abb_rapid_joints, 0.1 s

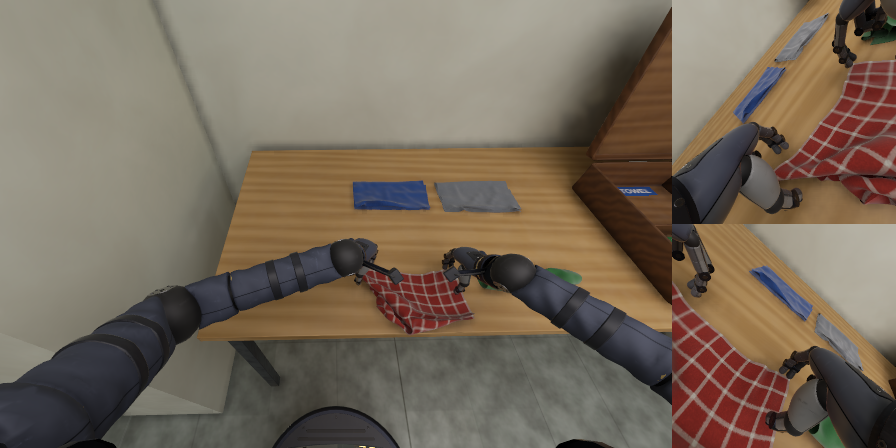R joints 15 58 -41 109 27 -52 46, 483 -307 39, -1 0 -100, 100 4 -1, 57, tips 15 11 125, 24 83 125, 6 83 126, -10 40 66, -22 39 59. L joints 44 11 -76 88 17 -65 51, 508 -76 35, 0 0 -100, -91 43 0, 59, tips 15 -10 124, 24 -84 126, 7 -85 125, -10 -40 66, -22 -39 59. Torso joints 774. Base. Head 0 50. Camera 127 0 681, 64 0 -77, 0 -100 0
T_ROB_R: MoveAbsJ [14.7,58.1,-41.0,108.7,27.4,-52.5,45.9], vmax, fine, tool0;
T_ROB_R: g_MoveTo 57.0;
T_ROB_R: Set_thumb [15.1,10.8,124.8];
T_ROB_R: Set_index [23.6,82.6,125.4];
T_ROB_R: Set_middle [6.3,82.9,125.5];
T_ROB_R: Set_ring [-10.0,40.4,66.2];
T_ROB_R: Set_little [-21.6,39.3,59.4];
T_ROB_L: MoveAbsJ [44.0,11.2,-75.5,87.5,17.1,-65.0,51.2], vmax, fine, tool0;
T_ROB_L: g_MoveTo 59.3;
T_ROB_L: Set_thumb [15.0,-9.8,124.2];
T_ROB_L: Set_index [23.7,-83.8,125.6];
T_ROB_L: Set_middle [6.5,-84.6,125.3];
T_ROB_L: Set_ring [-10.1,-39.8,66.3];
T_ROB_L: Set_little [-21.6,-39.1,59.4];
Set_torso [773.8];
Set_base [0.0,0.0,0.0];
Set_head [0.0,50.0];

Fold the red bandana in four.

T_ROB_R: MoveAbsJ [14.7,57.4,-41.4,107.3,27.4,-51.9,45.2], vmax, fine, tool0;
T_ROB_R: g_MoveTo 57.5;
T_ROB_R: Set_thumb [15.2,10.4,124.8];
T_ROB_R: Set_index [23.6,83.0,125.4];
T_ROB_R: Set_middle [6.2,83.2,125.5];
T_ROB_R: Set_ring [-10.0,40.4,66.3];
T_ROB_R: Set_little [-21.4,39.3,59.4];
T_ROB_L: MoveAbsJ [43.3,10.7,-75.7,86.4,16.0,-64.3,51.7], vmax, fine, tool0;
T_ROB_L: g_MoveTo 59.7;
T_ROB_L: Set_thumb [15.1,-10.4,124.9];
T_ROB_L: Set_index [23.7,-84.0,125.6];
T_ROB_L: Set_middle [6.5,-84.8,125.3];
T_ROB_L: Set_ring [-10.1,-39.8,66.4];
T_ROB_L: Set_little [-20.7,-39.5,58.6];
Set_base [-0.1,0.0,0.0];
Set_head [0.0,50.1];
